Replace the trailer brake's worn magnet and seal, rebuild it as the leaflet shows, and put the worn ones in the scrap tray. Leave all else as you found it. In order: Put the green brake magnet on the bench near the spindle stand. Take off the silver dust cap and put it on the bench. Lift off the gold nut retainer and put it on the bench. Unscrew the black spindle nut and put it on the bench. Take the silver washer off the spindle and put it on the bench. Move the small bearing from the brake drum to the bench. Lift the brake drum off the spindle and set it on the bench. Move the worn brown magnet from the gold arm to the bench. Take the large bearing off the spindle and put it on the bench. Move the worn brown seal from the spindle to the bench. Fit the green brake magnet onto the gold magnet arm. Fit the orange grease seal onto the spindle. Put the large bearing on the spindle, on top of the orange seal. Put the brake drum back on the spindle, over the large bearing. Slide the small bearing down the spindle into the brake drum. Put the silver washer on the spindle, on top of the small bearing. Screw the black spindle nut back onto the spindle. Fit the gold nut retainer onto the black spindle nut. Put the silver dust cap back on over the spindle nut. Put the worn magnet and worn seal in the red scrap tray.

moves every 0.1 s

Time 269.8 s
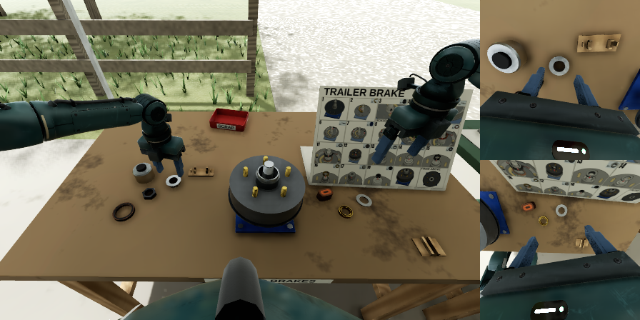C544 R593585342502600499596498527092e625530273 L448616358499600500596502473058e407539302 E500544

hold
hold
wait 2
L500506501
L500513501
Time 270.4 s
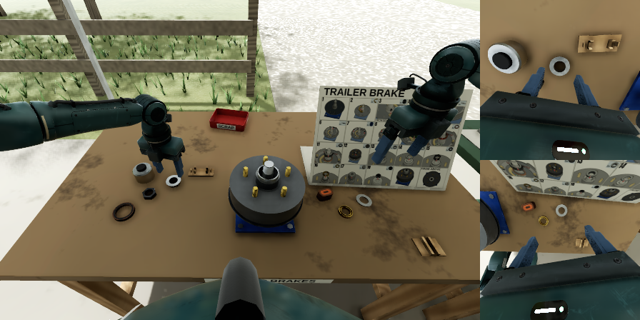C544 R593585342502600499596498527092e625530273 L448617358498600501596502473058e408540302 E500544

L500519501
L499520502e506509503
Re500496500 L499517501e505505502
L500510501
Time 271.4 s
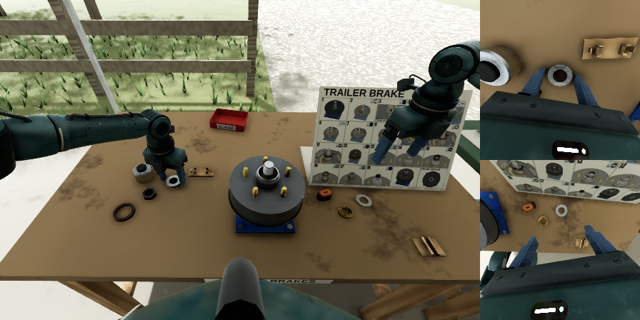C544 R593586342502600499596498527092e625529273 L447627359498600501596502473058e410544303 E500544

R500507500500500500464 L500500500500500500482
R500516501
R501529502
R502539503
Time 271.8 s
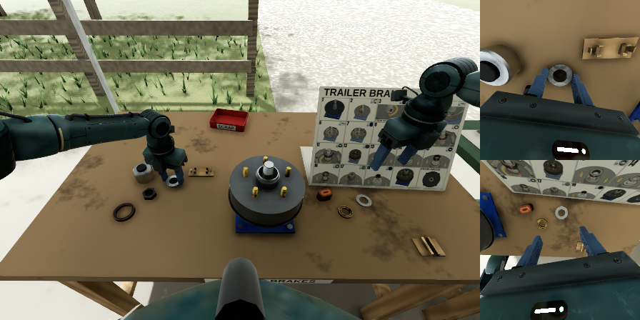C544 R593595342502600499596498527068e625531274 L448627358498600501596502473045e410544303 E500544

R503545503
R502547503 L500499500
R501545503e495513508 L500493501500500500494
R501540501e495512507 L501484501
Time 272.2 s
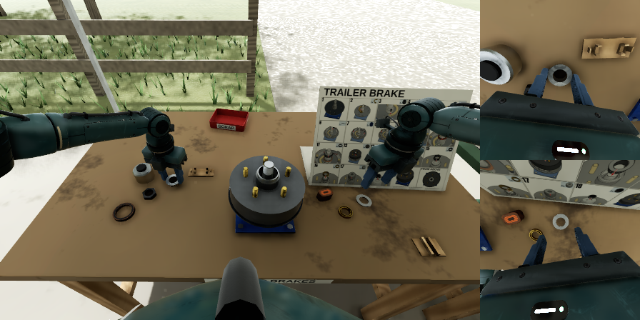C544 R594614344502600498596498527056e624538276 L448625359498600501596502473045e410544303 E500544

R501528500e497509504 L504472499
R500516500e498505503 L510464495
R500507500 L522464491
R500503500 L533467488
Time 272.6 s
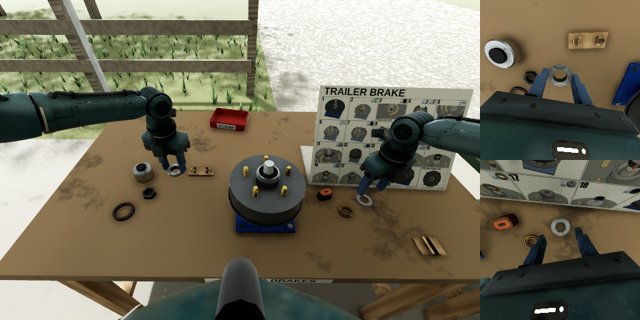C544 R594620344502600499596498527056e623540278 L454610356498600501596502473045e409536303 E500544

L539468486
R500501500 L541468486e515481506
L542467486e519480507
L543467486e521483507
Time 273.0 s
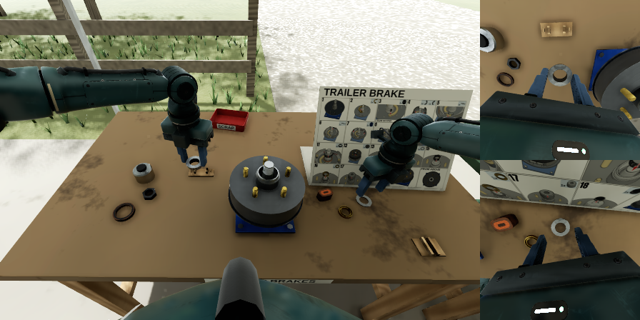C544 R594621344502600499596498527056e622540278 L470598351498600501596502473045e415529305 E500544

L542468486e522484506
L540468486e525482506
L541468486
L542470487
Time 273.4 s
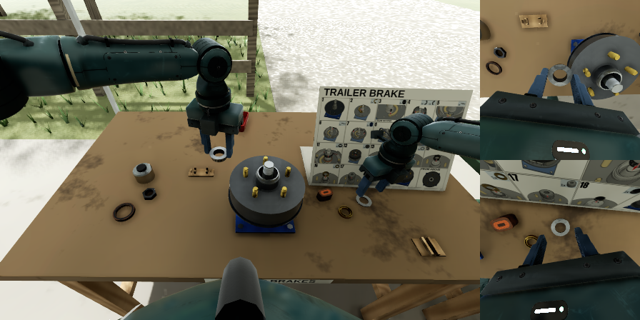C544 R594621344502600499596498527056e622540278 L490582344498600501596502473045e425522308 E500544

L545477488
L548485488
L547493487e539496503
L542497487e536496501
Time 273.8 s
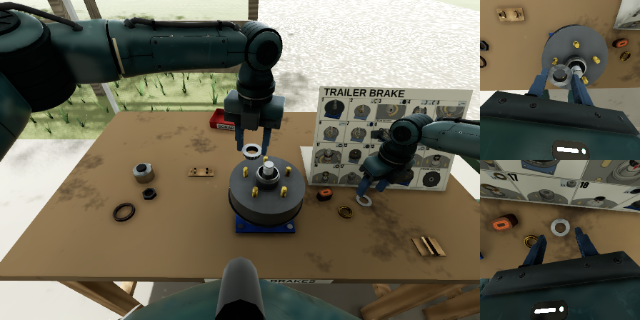C544 R594621344502600499596498527056e622540278 L510577338498600500596502473045e441519309 E500544

L530499490
L518500494
L509502497
L505502499
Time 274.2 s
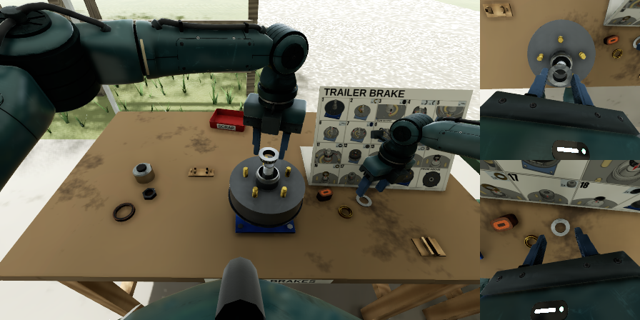C544 R594621344502600499596498527056e622540278 L517577336498600500596502473045e449519309 E500544

hold
hold
hold
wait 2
R500507499 L500503499
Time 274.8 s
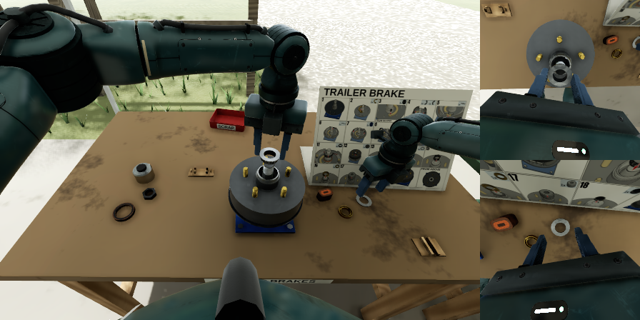C544 R594621344502600499596498527056e622540278 L518577336498600500596502473045e450519309 E500544

R500514499 L500507498
R499521499 L500510498
R499523499 L500510499
R500519499 L500512500
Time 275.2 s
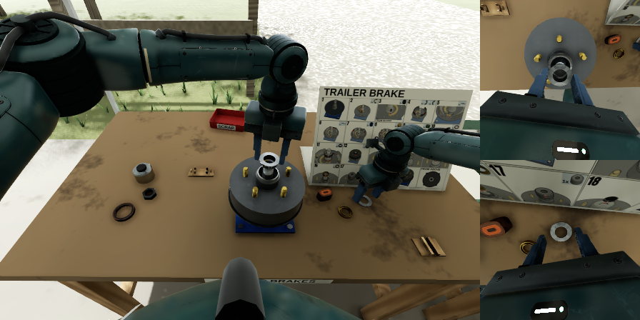C544 R594629343502600499596498527056e621543279 L518581335498600501596502473045e449521310 E500544

R501512500 L501515500
R501506500 L501518500
L500519500
L500515500
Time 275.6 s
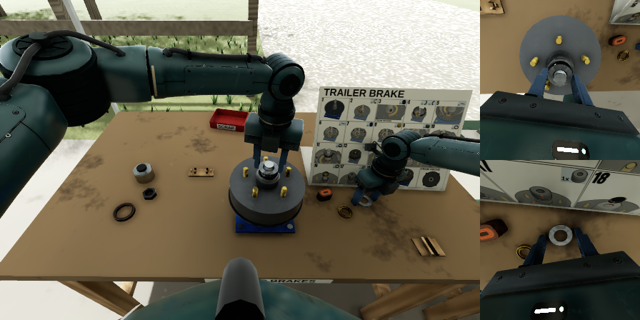C544 R594632343502600499596498527055e621545280 L518587335498600501596502473045e450525311 E500544

L501510500e501502500
L500504500
L500501500
hold
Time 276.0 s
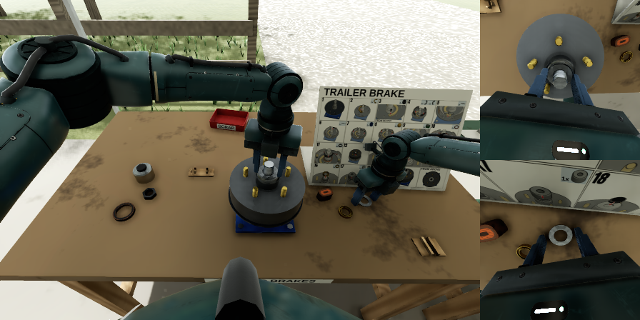C544 R594632343502600499596498527055e621545280 L518591335498600501596502473045e450525311 E500544

hold
hold
R500503500500500500481 L500500500500501500514
L500501500500502500512
L500500501
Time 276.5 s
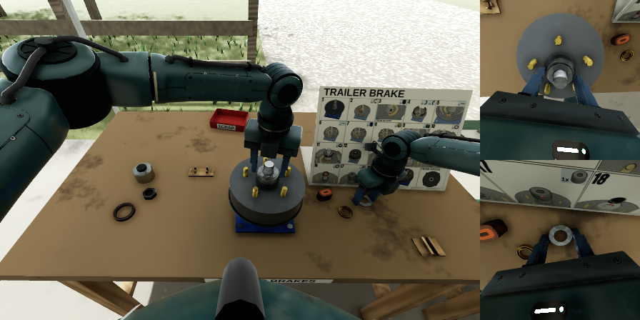C544 R594632343502600499596498527047e621545280 L518591335498600501596502472058e450525311 E500544

L500499501
L500492501
R500502500 L500483501500498500500
R500496500500500500494 L494473500499497500500
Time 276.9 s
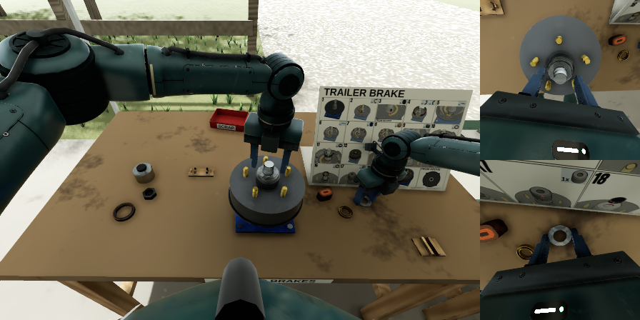C544 R594632343502600499596498527042e621545280 L517586335498600501596502473057e449524310 E500544

R500487500 L486468500499496500500
R499472501 L469480503500492500500e472485497
R498462501 L454497506500488500500e459491496
R493457501 L448508508500486500500
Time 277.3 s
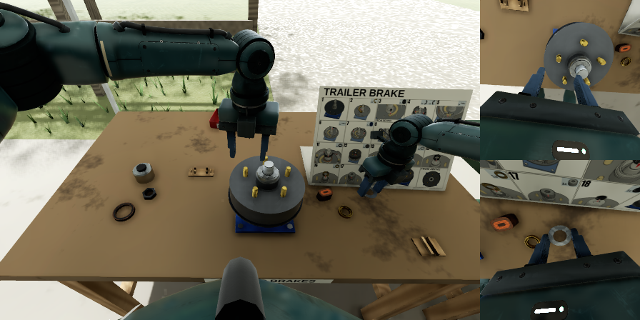C544 R594622343502600499596498527042e623541278 L505579336499600500599501484057e438518309 E500544

R486457500 L450513508500487500500
R474461497 L451519508499488501500
R463467495e494486508 L452523508500488501500
R456473495e490486513 L453524506500488500500
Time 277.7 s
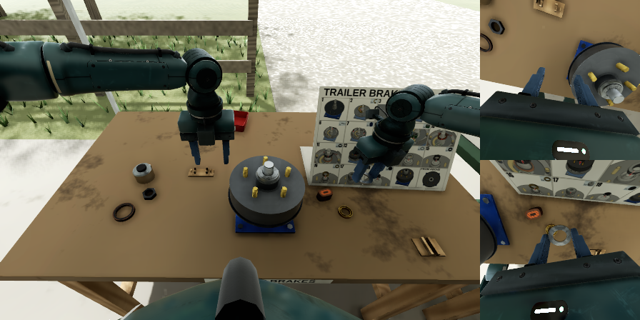C544 R581603342502600499596498527042e622535278 L482588340498600500600502505057e420522306 E500544

R455478496 L454524505500488500500e468510489
R455481495 L455526505500488500500e471508488
R454481494 L455527505500488500500
R454480495 L454527505500488500500
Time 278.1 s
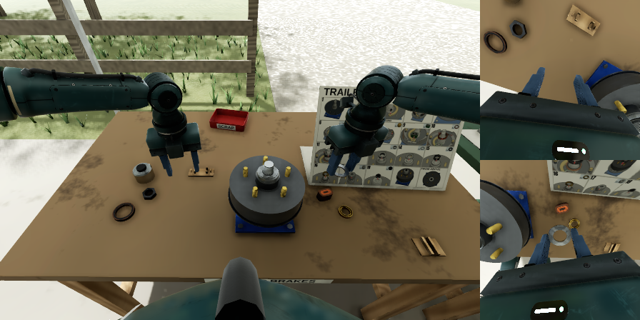C544 R561594340503600499596498527042e616530286 L463599342499600499597501523057e407526301 E500544

R454478497 L454526506500488501500
R454477497 L455527506500488500500
R453479496 L455528506500488500500
R451485496e469489521 L458526506500489500500e485510489
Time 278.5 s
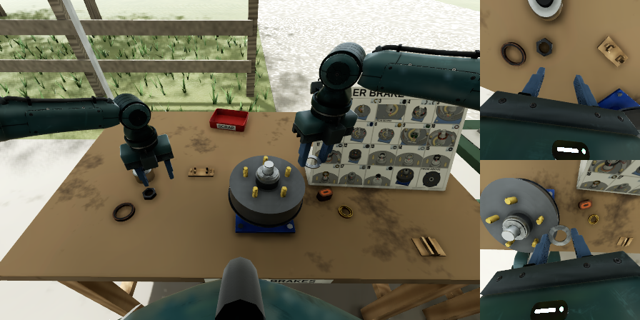C544 R541585338503600499596498527042e605527295 L443611345499600499591502540057e397532295 E500544

R451491498e466491521 L463523506500490501500e491507491
R454495497e467494518 L474515505500493501500
R459497496e469496515 L485508503500496500500
R471498497 L493503502
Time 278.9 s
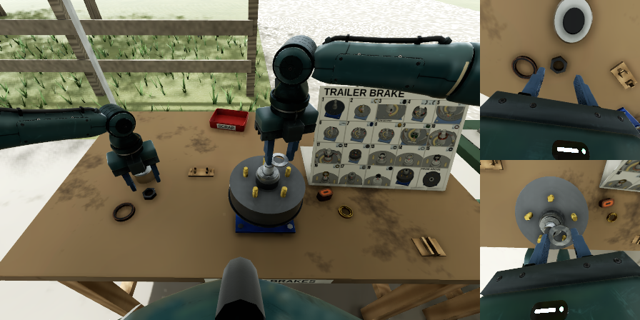C544 R522583337503600499596498527042e591523303 L434617347499600499587502549057e394535292 E500544

R483499499 L496501501500499500500
R491500501
R495501501500501500500 L500500500
hold
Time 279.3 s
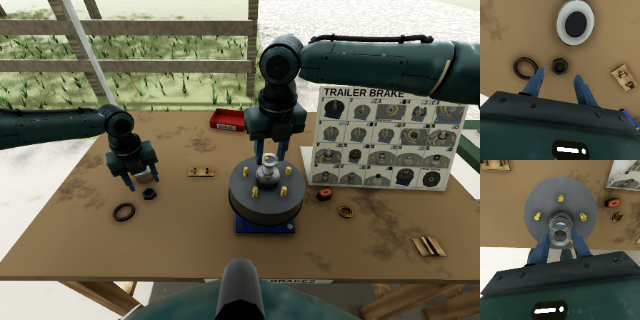C544 R518583337502600499596498526042e587523305 L433617347499600499587502549057e393535292 E500544

hold
hold
hold
hold
R500503500 L500507499500500500495
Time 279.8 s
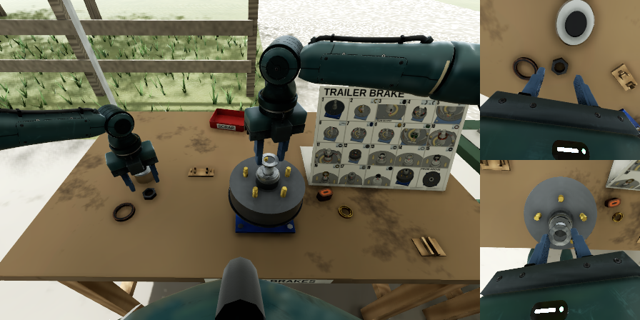C544 R518583337502600499596498526042e587523305 L433617347499600499587502549057e393535292 E500544

R501506500 L500515498
R501508500 L499522499
R500509500 L499525500
R500512500 L499521500
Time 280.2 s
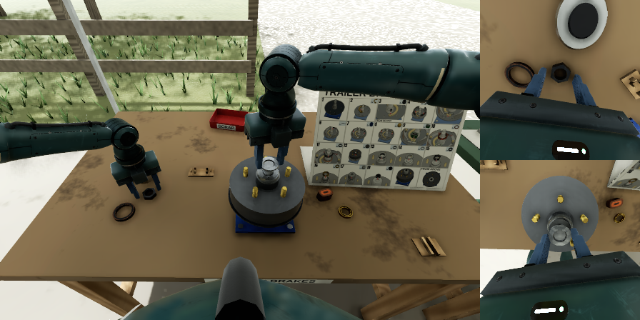C544 R518587337503600499596498526042e587525305 L433627346499600498587502549052e395540293 E500544

R500514500 L499513500
R500513500 L499506500
R500512501
R500510501
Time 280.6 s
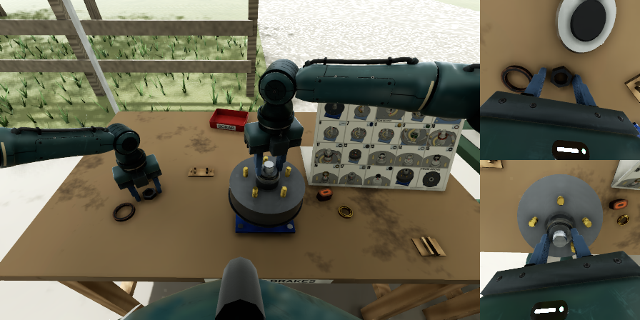C544 R518593338503600499596498526042e587528305 L433629346499600499587502549052e395542293 E500544

R500507501
R500505501
hold
hold
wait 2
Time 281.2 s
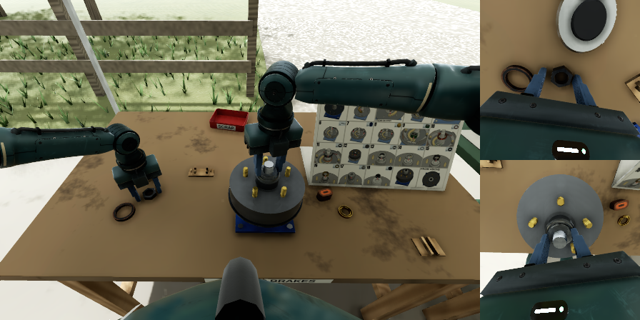C544 R518593338502600499596498526042e587529306 L433629346499600499587502549052e395542294 E500544

R500505500500501500514 L500500501500500500472
R500505500500502500512
hold
R499501500 L500500500
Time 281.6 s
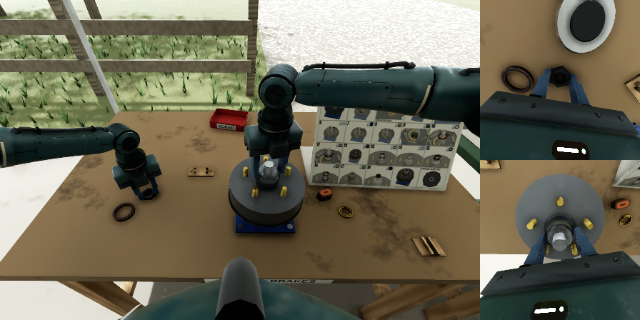C544 R518594338502600499597498525054e587529305 L433629346499600499587502549036e395542293 E500544

R500491500500499500500
R501482500500498500500 L500498500
R506472500 L500492501
R513468500e511483493 L500483501
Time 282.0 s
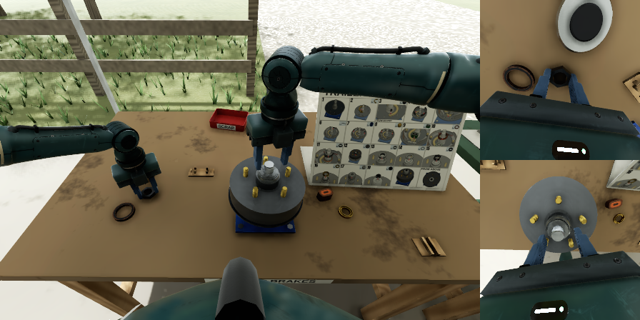C544 R520585337502600499596498527054e588526305 L433627346499600499587502549035e395541293 E500544

R529479499e524487487 L504472501500498500500
R545495498e518495491 L509464500500496500500e498480499
R552508495e540505478 L523464497500493500500
R551515493 L536469494500488500500
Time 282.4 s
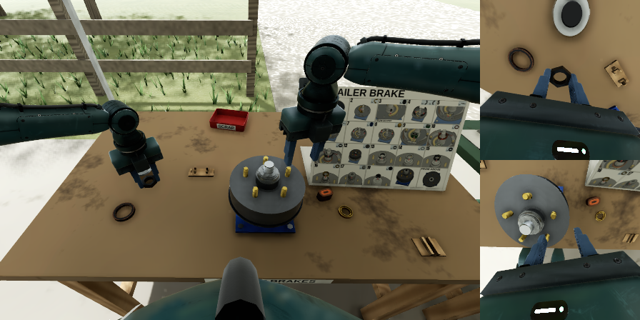C544 R539584336502600499596498527054e601524297 L440613346499600499583501556035e394534293 E500544

R548524494 L544473493500486501500
R545530497500499500500 L546475494500485500500
R542535499 L547475495500485500500
R540538500 L548475495499485500500e526486515
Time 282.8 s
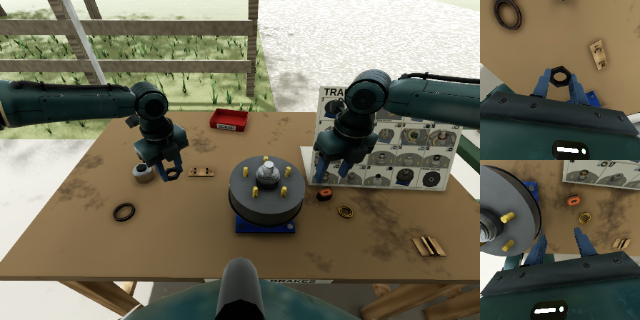C544 R558598335502600499596499527054e615531287 L460602343498600499568502573035e402529298 E500544

R537540499 L548474495500485499500e529484515
R534540498 L547474495500485499500e529485513
R531538498 L546474494500485500500e530485511
R529533499 L546474494500485500500
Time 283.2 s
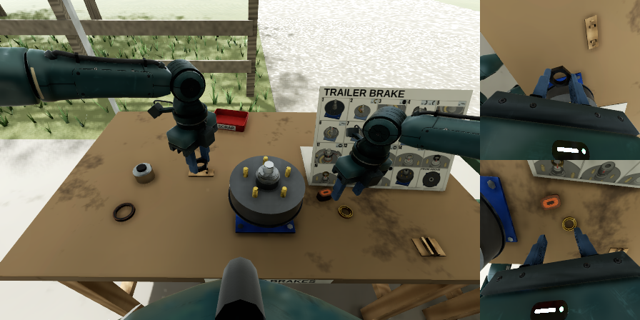C544 R572614334502600499596498527054e621537280 L481590341499600499550502587035e415522304 E500544

R521524499 L547475493500485500500
R511514499 L549477492500484499500
R504508499 L551481492500484500500
R502504499 L552486492500484500500e545490505
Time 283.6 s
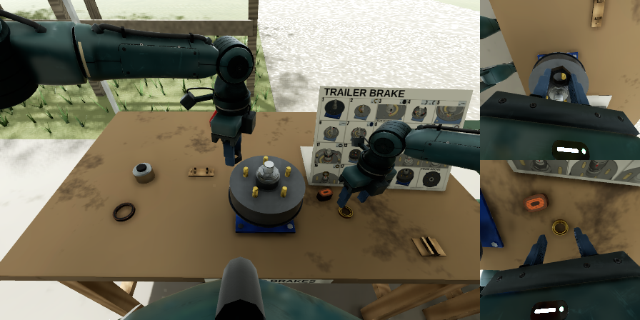C544 R577620334502600499596498527054e623540278 L503581338499600498528502596035e432517308 E500544

L549492493500484500500
L542496495500486499500
L530500497500490499500
L518502498501494500500
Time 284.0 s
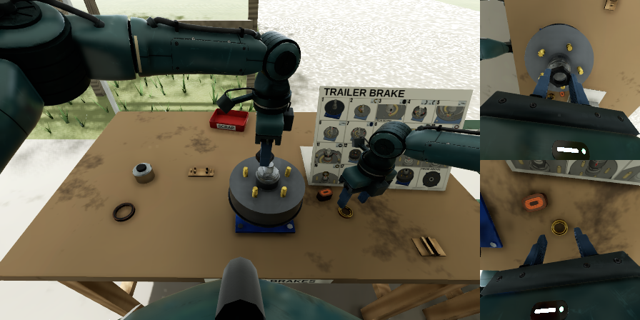C544 R577620333502600499596498527054e623540278 L519580336500600498510502600035e448516309 E500544

L510502499501497500500
R500500500 L506500500
L503500500500499499500
hold
